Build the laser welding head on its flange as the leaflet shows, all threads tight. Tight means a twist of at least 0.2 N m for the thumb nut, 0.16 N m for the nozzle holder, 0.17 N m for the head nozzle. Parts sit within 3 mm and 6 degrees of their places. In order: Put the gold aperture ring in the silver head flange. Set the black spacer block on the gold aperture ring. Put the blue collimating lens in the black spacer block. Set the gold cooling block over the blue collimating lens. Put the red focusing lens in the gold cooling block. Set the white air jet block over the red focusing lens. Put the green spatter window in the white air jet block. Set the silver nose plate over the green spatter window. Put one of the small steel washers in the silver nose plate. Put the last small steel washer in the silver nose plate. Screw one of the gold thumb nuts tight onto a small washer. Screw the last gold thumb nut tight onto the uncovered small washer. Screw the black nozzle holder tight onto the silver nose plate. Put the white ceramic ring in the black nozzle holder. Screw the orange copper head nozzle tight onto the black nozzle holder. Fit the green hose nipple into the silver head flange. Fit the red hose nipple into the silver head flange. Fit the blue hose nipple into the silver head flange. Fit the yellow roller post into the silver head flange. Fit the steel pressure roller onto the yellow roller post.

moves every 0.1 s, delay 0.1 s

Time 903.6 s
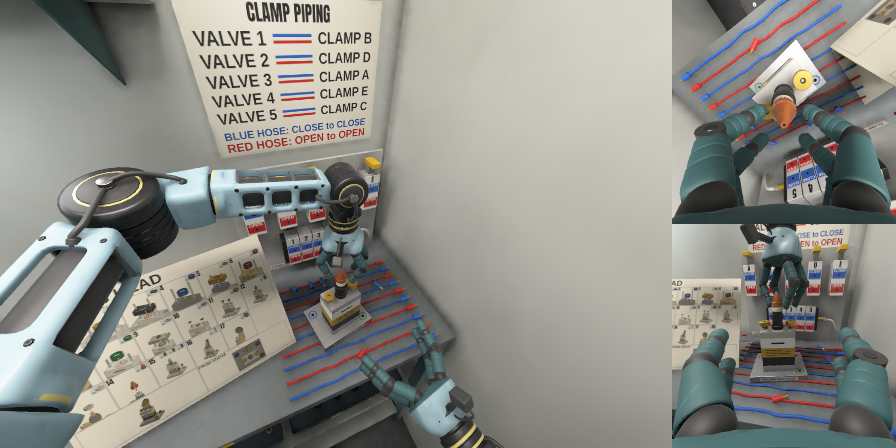C538 R529617301449493586586500551111t519434631i519566631m481566631r481434631e593605187 L504607340499600500400499503035t519526631i519474631m481475631r481525631e434544308

hold
hold
hold
hold
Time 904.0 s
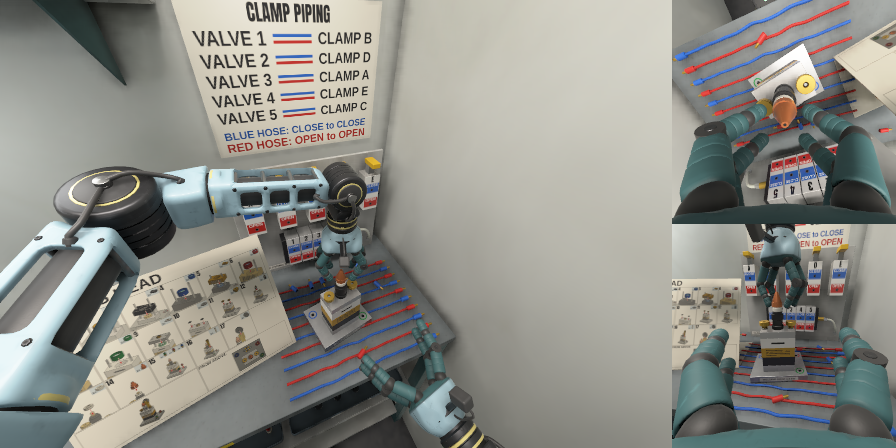C538 R529617301449493586586500551111t519434631i519566631m481566631r481434631e593605187 L503607340499600500400499497035t519526631i519474631m481475631r481525631e434544308

Lt500495500i500505500m500505500r500494500
L499500499
Lt500495500i500505500
Lt500494500i500505500m500504500r500494500
Lt500495500i500505500m500504500r500494500
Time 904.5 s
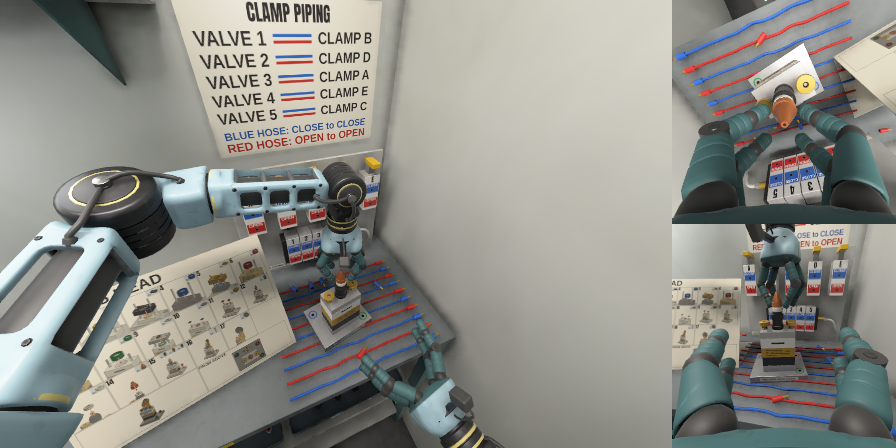C538 R529617301449493586586500551111t519434631i519566631m481566631r481434631e593605187 L503607340499600500400499497025t519521631i519479631m481479631r481520631e434544308

Lt500497500i500505500m500504500r500494500
Lt500500499i500501500m500504501r500494500
Li500500499m500504500r500494499
Lm500505500r500494500
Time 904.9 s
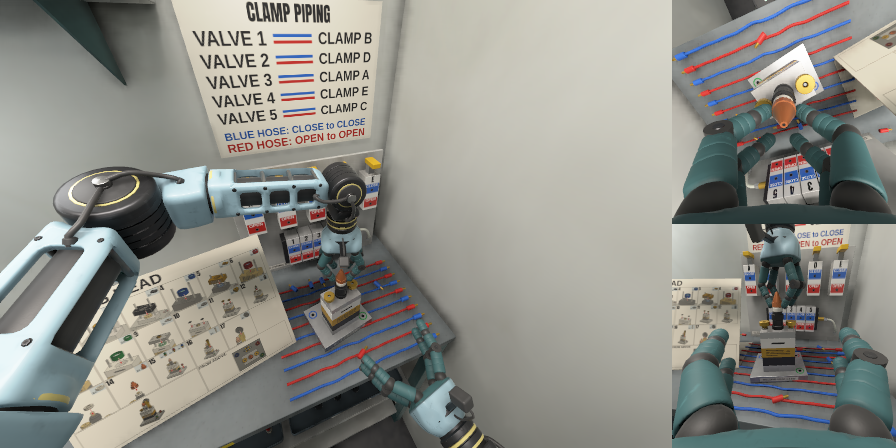C538 R529617301449493586586500551111t519434631i519566631m481566631r481434631e593605187 L503607340499600500400499497022t519519631i519481632m481484631r481513631e434544308

Lm500506500r500495500
Lm500505500r500495500
Lt500501500m500505500r500495500
Li500499500m500505500
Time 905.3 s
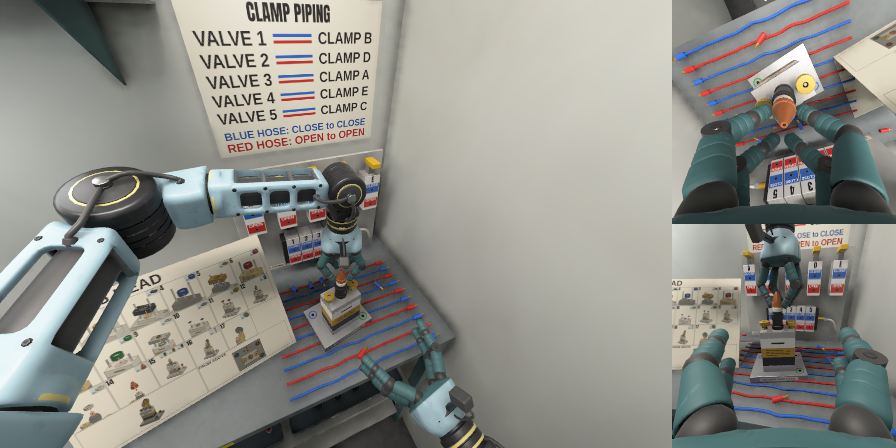C538 R529617301449493586586500551111t519434631i519566631m481566631r481434631e593605187 L503607340499600500400499497023t519520631i519480631m481490631r481506631e434544308

Lm500505500
Lt500499500i500502500m500502499r500497499
Lt500495499i500508498m500508496r500492496
Lt500496500i500504500m500504499r500498499
Lt500499500i500501500m500502499r500498499
Lt500497499i500506498m500508497r500492497
